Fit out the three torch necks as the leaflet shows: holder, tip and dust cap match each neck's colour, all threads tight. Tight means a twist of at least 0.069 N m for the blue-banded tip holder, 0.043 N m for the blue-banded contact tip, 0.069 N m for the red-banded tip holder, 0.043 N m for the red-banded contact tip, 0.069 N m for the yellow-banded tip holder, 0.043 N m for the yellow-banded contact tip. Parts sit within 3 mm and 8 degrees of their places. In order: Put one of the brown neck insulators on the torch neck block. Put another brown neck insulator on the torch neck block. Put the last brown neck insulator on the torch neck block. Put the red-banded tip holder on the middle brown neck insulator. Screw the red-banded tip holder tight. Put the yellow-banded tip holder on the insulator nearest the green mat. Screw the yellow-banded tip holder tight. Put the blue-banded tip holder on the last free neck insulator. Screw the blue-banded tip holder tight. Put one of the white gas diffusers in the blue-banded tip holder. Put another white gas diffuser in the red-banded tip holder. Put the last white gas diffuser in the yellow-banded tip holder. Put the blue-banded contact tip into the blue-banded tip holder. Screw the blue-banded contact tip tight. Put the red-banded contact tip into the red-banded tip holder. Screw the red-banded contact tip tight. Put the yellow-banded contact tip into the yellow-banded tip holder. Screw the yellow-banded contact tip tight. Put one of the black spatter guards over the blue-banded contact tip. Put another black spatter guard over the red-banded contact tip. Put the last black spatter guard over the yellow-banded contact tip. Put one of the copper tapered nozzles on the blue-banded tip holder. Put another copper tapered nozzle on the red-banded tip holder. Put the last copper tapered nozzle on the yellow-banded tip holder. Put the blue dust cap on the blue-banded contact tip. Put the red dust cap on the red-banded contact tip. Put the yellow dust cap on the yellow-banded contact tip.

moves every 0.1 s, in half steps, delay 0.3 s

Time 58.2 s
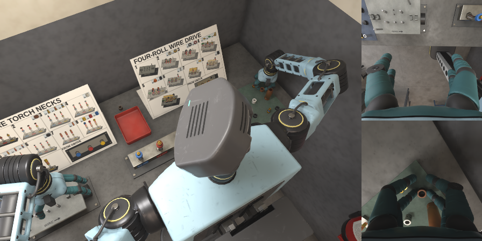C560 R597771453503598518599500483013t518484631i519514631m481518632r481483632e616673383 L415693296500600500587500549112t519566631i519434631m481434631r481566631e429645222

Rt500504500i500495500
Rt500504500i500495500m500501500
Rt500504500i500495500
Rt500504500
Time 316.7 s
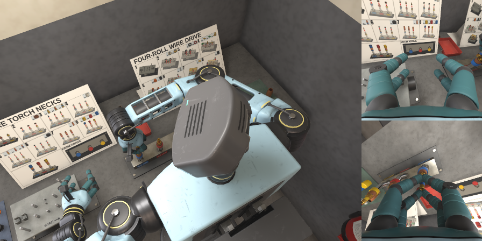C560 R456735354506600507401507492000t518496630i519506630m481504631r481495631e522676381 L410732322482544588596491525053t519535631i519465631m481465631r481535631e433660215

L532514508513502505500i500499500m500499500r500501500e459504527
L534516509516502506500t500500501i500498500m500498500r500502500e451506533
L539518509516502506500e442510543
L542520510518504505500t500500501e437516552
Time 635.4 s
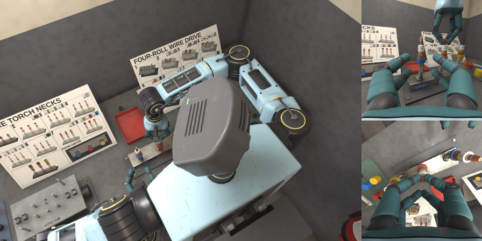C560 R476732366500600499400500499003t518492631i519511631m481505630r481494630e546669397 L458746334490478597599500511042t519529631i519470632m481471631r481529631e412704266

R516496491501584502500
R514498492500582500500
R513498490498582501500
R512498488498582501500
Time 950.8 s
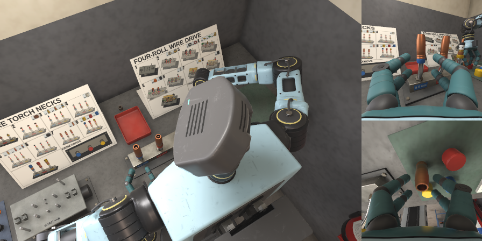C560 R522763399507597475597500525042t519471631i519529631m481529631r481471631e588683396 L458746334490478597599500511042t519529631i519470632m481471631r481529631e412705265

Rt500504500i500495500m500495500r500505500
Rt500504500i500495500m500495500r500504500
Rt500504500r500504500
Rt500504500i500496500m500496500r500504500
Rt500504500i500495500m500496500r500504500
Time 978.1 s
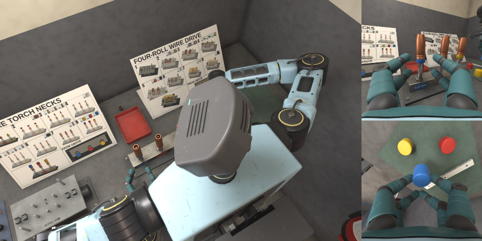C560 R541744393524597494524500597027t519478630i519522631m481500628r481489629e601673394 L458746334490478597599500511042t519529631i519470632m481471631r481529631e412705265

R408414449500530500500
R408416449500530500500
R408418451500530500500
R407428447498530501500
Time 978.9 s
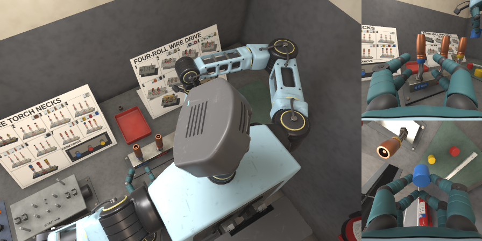C560 R512717378522597486554499584027t519478630i519522631m481500628r481489629e572667402 L458746334490478597599500511042t519529631i519470632m481471631r481529631e411705265

R391500430501530502500e389492477
R391502430501530502500
R390504433499530503500
R390504435499530503500
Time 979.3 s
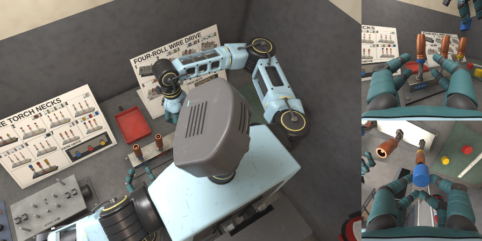C560 R494714368520596483567499574027t519478630i519522631m481500628r481489629e553666400 L458746334489478597599500511042t519529631i519470632m481471631r481529631e411705265

R393504436500530504500
R401504439502530504500
R410506444502528504500
R425512454502520504500
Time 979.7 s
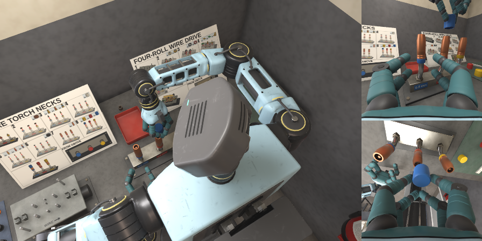C560 R476714357517596480579499562027t519478630i519522631m481500628r481489629e536665393 L458746334489478597599500511042t519529631i519470632m481471631r481529631e412705265

R442518467
R465524480
R483524490
R497518497
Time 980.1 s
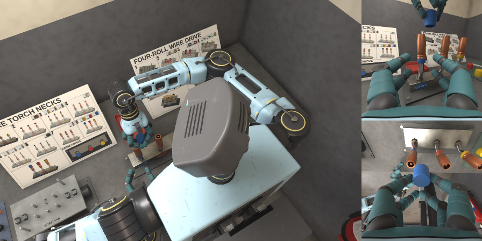C560 R460715348514597478587499550027t519478630i519522631m481500628r481489629e525666385 L458746334489478597599500511042t519529631i519470632m481471631r481529631e412705265

hold
hold
hold
hold
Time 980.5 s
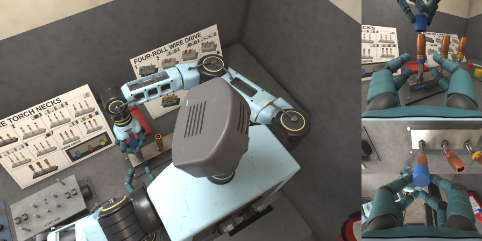C560 R457719347513597478587500549027t519478630i519522631m481500628r481489629e523667383 L458746334490478597599500511042t519529631i519470632m481471631r481529631e412705265

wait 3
R504500500
hold
hold
R504498498
hold
hold
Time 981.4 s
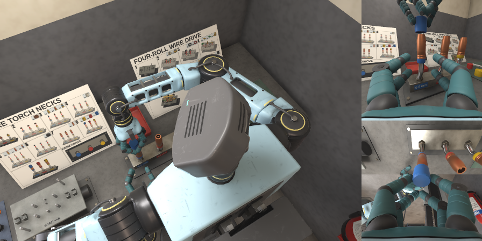C560 R458719347513597478587500549027t519478630i519522631m481500628r481489629e523667384 L458746334490478597599500511042t519529631i519470632m481471631r481529631e412705265

hold
R504500500
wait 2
R504500500
R504502500
hold
R504504498t500509498i500483494
hold
R504504498
hold
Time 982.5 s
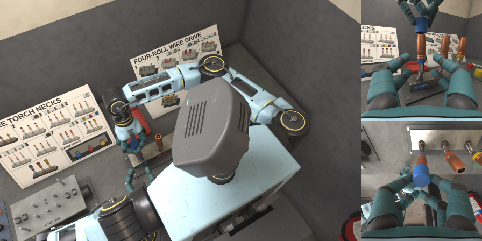C560 R458719347513597478587500549027t519478630i519522631m481500628r481489629e524667384 L458746334490478597599500511042t519529631i519470632m481471631r481529631e412705265

R504504498
R502504499
R502506499
R503506501
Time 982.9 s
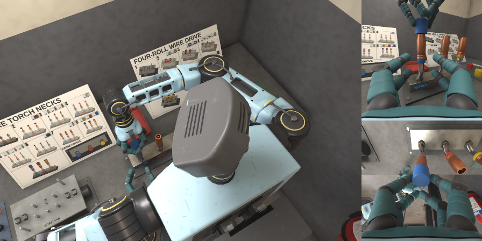C560 R458720347513597478587500549027t519478631i519521631m481500628r481489629e524668384 L458746334490478597599500511042t519529631i519470632m481471631r481529631e412705265

hold
R503504501
R502504499
R502506499
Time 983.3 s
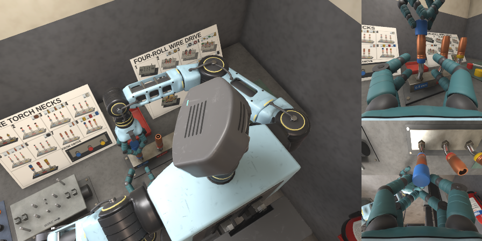C560 R458721347513597478587500549027t519478631i519521631m481500628r481489629e524668384 L458746334490478597599500511042t519529631i519470632m481471631r481529631e412705265

R504506498
R504506498
R504506498
R502506499
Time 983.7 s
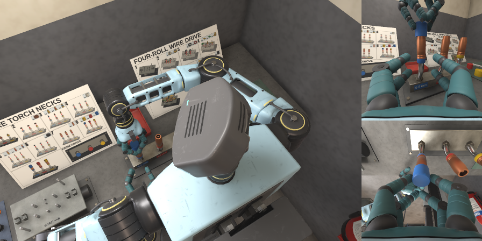C560 R458722347513597478587500549027t519478631i519521631m481500628r481489629e523669384 L458746334490478597599500511042t519529631i519470632m481471631r481529631e412705265

R503506501
R504506500
R504506500
R504506498
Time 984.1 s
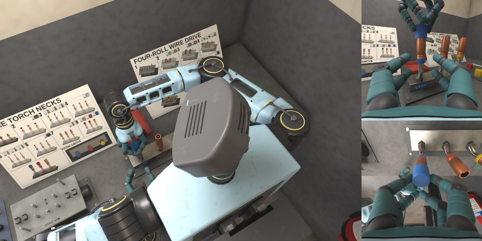C560 R458723347513597478587500549027t519478631i519521631m481500628r481489629e523669384 L458746334490478597599500511042t519529631i519470632m481471631r481529631e412705265

R504506498
R504506498
R502506499
R502506499
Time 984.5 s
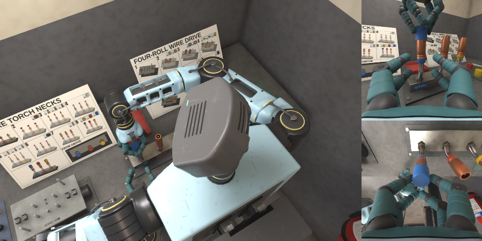C560 R458724347513597478587500549027t519478631i519521631m481500628r481489629e524670384 L458746334490478597599500511042t519529631i519470632m481471631r481529631e412705265

R502506499
R502506499
R502506499
R502506499
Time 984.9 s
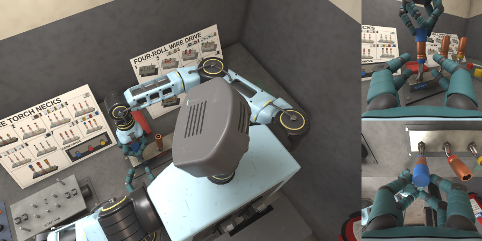C560 R458726347513597478587500549027t519478631i519521631m481500628r481489629e523670384 L458746334490478597599500511042t519529631i519470632m481471631r481529631e412705265

R502506499
R504506498
R504506498
R504506498
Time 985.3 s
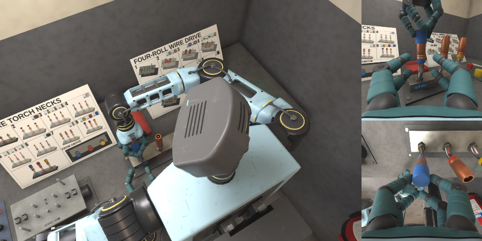C560 R458727347513597478587500549027t519478631i519521631m481500628r481489629e523671383 L458746334490478597599500511042t519529631i519470632m481471631r481529631e412705265

R504508498
hold
hold
hold
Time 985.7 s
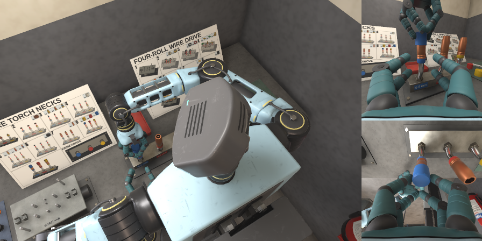C560 R458728347513597478587500549027t519478631i519521631m481500628r481489629e523671383 L458746334490478597599500511042t519529631i519470632m481471631r481529631e412705265

Rt500512496i500479491m500488493r500512494
R504502498t500520492i500468484m500478485r500523487
Rt500525490i500463479m500473480r500529482
R504504500t500525489i500463478m500473479
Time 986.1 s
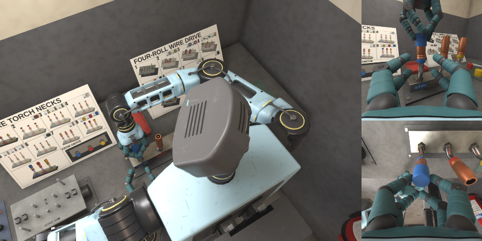C560 R458728347512597478587500549027t519478631i519521630m481500628r481489629e523671383 L458746334490478597599500511042t519529631i519470632m481471631r481529631e412705265

R503504501r500529481
hold
R502504499
R502506499
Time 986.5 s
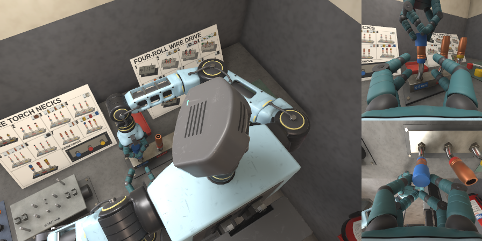C560 R458729347512597478587500549025t519479630i519520630m481499627r481489628e524671384 L458746334490478597599500511042t519529631i519470632m481471631r481529631e412705265

hold
R504508498
hold
R504510500
hold
R503510501
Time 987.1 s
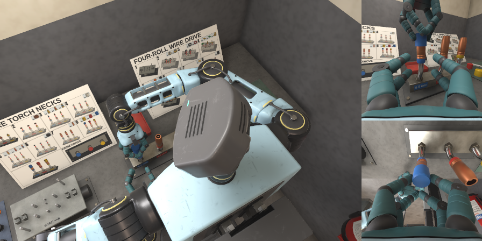C560 R458729347512597478587500549025t519479630i519521630m481499627r481489628e523672383 L458746334490478597599500511042t519529631i519470632m481471631r481529631e412705265

R503512501
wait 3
R503508501t500522492i500465481m500476482r500527484
R503506501t500520493i500467483m500477484r500525486
R503504501i500468484m500479485r500524486
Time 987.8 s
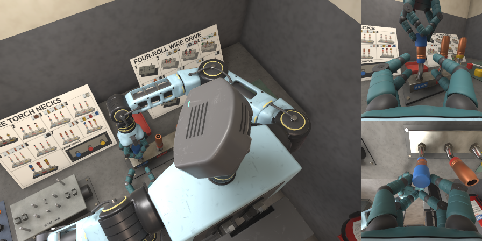C560 R458729347512597479587500549026t518479630i519521630m481499627r481489629e524672383 L458746334490478597599500511042t519529631i519470632m481471631r481529631e412705265

R503502501t500519494i500469485m500479486r500523488
R502500499m500480486r500522488
R504498498t500518494i500470486
R504498500m500481487
R504496500i500471486r500521488
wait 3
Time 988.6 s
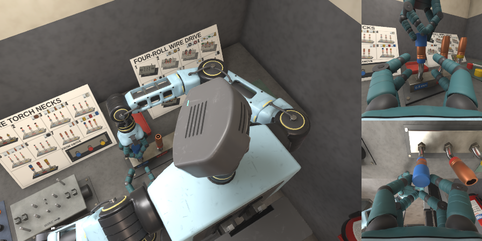C560 R458729347512597478587500549026t518478630i519521630m481499627r481489629e524671384 L458746334490478597599500511042t519529631i519470632m481471631r481529631e412705265

R502498499
hold
hold
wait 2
R504498498
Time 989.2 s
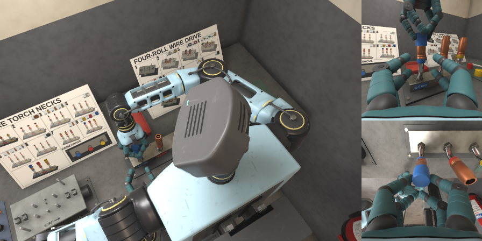C560 R458728347513597478587500549026t518478630i519521630m481499627r481489629e524671384 L458746334490478597599500511042t519529631i519470632m481471631r481529631e412705265

hold
R502496499
Ri499472487r500521489
hold
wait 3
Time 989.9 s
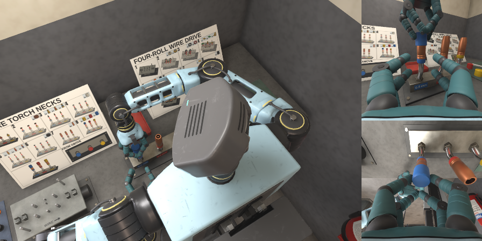C560 R458728347513597478587500549026t518478630i519521630m481499627r481489629e523671384 L458746334490478597599500511042t519529631i519470632m481471631r481529631e412705265

R504500498t501525489i499463479m500474479r500529481
Rt501526488i499461477m500472477r500531479
R504502498i499461477
R504504498i499461477r500531479
hold
R504504498
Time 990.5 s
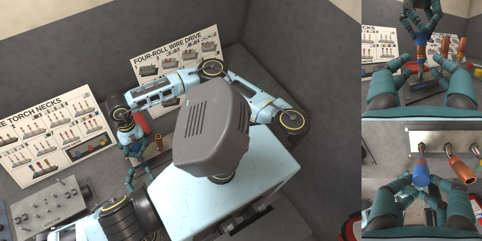C560 R458728347513597478587500549025t519479630i519521630m481499627r481489629e524671384 L458746334490478597599500511042t519529631i519470632m481471631r481529631e412705265

hold
R502502499
R502504499
hold
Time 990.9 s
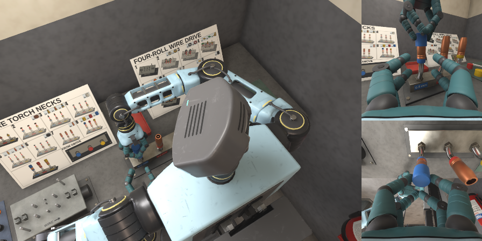C560 R458729347513597478587500549025t519479630i519521630m481499627r481489629e524671384 L458746334490478597599500511042t519529631i519470632m481471631r481529631e412705265

R504506500
hold
R504508500
hold
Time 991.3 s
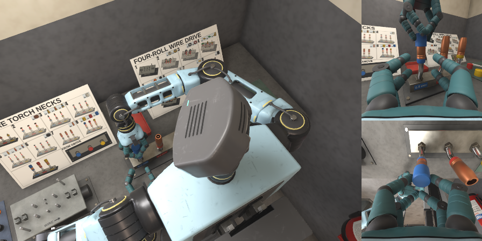C560 R458729347512597478587500549025t519479630i519521630m481499627r481489629e523672383 L458746334490478597599500511042t519529631i519470632m481471631r481529631e412705265

R504510500
hold
R503510501
R503512501
hold
R503514501
hold
R503516501
R503518501t499526488i500461478m500472477
hold
R503518501
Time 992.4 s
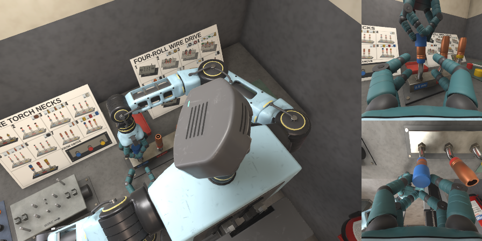C560 R458729347512597479587500549025t519479629i519521630m481499627r481489629e523672383 L458746334490478597599500511042t519529631i519470632m481471631r481529631e412705265

hold
hold
hold
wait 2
R504512500t501522492i500466483m500476482r500527484
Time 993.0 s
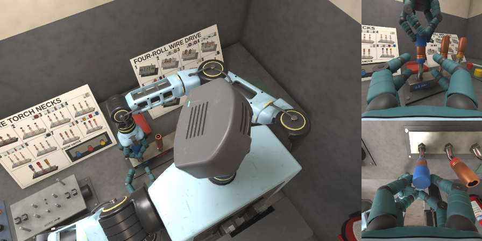C560 R458730347512597479587500549025t518479629i519521630m481499627r481489629e523672383 L458746334490478597599500511042t519529631i519470632m481471631r481529631e412705265

R504510500t501519493i500470486m500480485r500523487
R504506500t501517494i500473488m500482488r500520489
R504504498t500516495i500475490m500484490r500518491
R504500498t500515496i500476491m500486491r500516492
R504498498t500511498i500482495m500489494r500512495
Rt500504499i500494498m500496498r500504498
Rt500499500i500501500m500501500r500499500
Rt500497500i500503500m500503500r500497500
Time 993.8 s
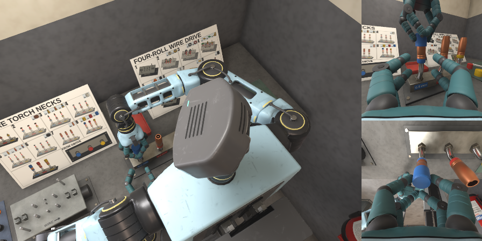C560 R458729347512597479587500549026t518479630i519522630m481499628r481489629e523672383 L458746334490478597599500511042t519529631i519470632m481471631r481529631e412705265

Rt500495500i500504500m500505500r500496500
Rt500488500i500511500m500524502r500485501
Rm500527502r500485501
Rt500495500i500504500m500523502r500487501
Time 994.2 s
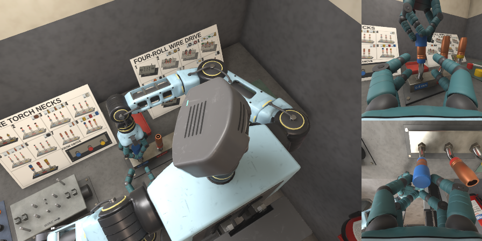C560 R458729347512597478587500549032t518476630i519525630m481502628r481486629e524672383 L458746334490478597599500511042t519529631i519470632m481471631r481529631e412705265

Rt500501501m500513501
Rm500506501r500496501
hold
Rm500502500
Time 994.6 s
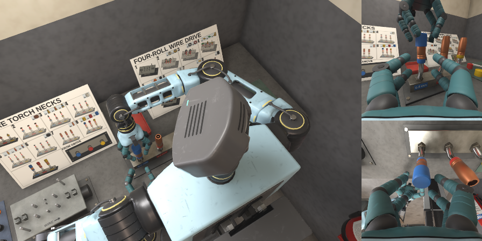C560 R458729347513597478587500549049t518467630i519532631m481526630r481472630e524672383 L458746334490478597599500511042t519529631i519470632m481471631r481529631e412705265

Rr500499500
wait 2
R503492501
R503482501
R503462501
R507448501
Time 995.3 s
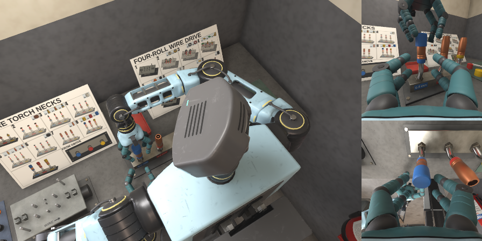C560 R458729347513597478587500549046t518469631i519531631m481531631r481469631e523672383 L458746334490478597599500511042t519529631i519470632m481471631r481529631e412705265

R524438514
R546440530
R574456553499502498500
R594474570499504498500
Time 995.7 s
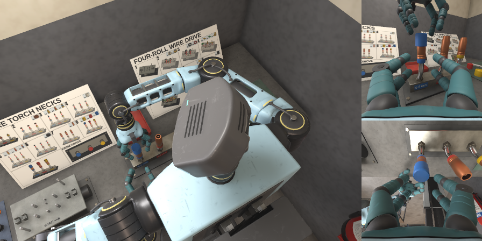C560 R459721348512597478587500549046t518469631i519531631m481531631r481469631e524669384 L458746334490478597599500511042t519529631i519470632m481471631r481529631e412705265

R605490580
R611498582499504498500
R609502583499504498500
R608502581499506498500
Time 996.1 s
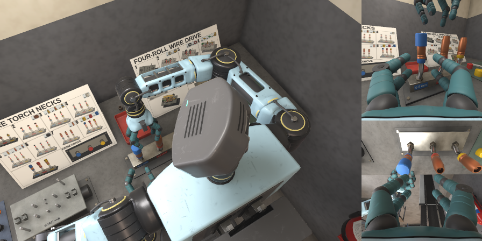C560 R473717359512597478588500548046t518469631i519531631m481531631r481469631e537666394 L458746334490478597599500511042t519529631i519470632m481471631r481529631e412705265

R608500581
R608498581499506498500
R609500583
R609506583501504497500
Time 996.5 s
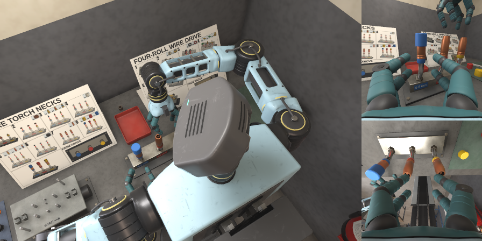C560 R488717370511597477589501545046t518469631i519531631m481531631r481469631e556667400 L458746334490478597599500511042t519529631i519470632m481471631r481529631e412705265

R605526580501504497500
R598548575501504497500
R592568571499506498500
R589578568
